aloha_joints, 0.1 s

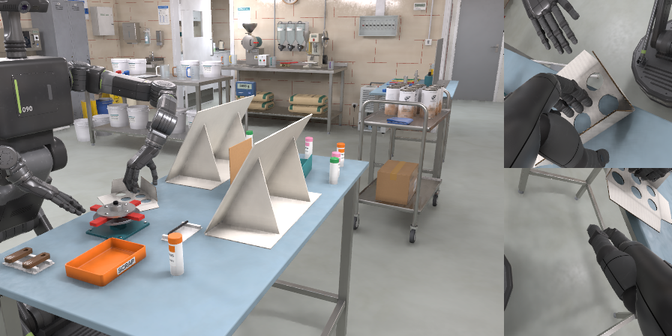R joints 35 64 -72 135 -142 53 -156, 272 -158 832, -6 -7 -100, 64 77 -9, 30, tips 55 104 74, 27 143 97, 4 154 102, -17 142 101, -40 124 84. L joints 77 32 -89 83 108 -72 -73, 443 91 890, 5 11 -99, 48 87 12, 60, tips 15 -9 125, 21 -84 126, 4 -84 125, -12 -84 122, -28 -87 110. Torso joints 333. Base. Camera 1470 -910 1380, -49 82 -30, 86 52 -1
[1.339, 0.550, -1.558, 1.445, 1.881, -1.252, -1.280, 0.62, 0.015, -0.009, 0.125, 0.021, -0.084, 0.126, 0.004, -0.084, 0.125, -0.012, -0.084, 0.122, -0.028, -0.087, 0.110, 0.619, 1.120, -1.263, 2.359, -2.481, 0.927, -2.716, 0.31, 0.055, 0.104, 0.074, 0.027, 0.143, 0.097, 0.004, 0.154, 0.102, -0.017, 0.142, 0.101, -0.040, 0.124, 0.084, 0.333, 0.000, 0.000, 0.000]

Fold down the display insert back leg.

[1.355, 0.570, -1.578, 1.513, 1.823, -1.208, -1.159, 0.62, 0.015, -0.010, 0.124, 0.021, -0.085, 0.126, 0.004, -0.084, 0.125, -0.012, -0.085, 0.122, -0.027, -0.087, 0.110, 0.619, 1.120, -1.263, 2.360, -2.481, 0.927, -2.716, 0.31, 0.055, 0.104, 0.074, 0.027, 0.143, 0.096, 0.004, 0.153, 0.102, -0.018, 0.143, 0.099, -0.041, 0.125, 0.084, 0.333, 0.000, 0.000, 0.000]
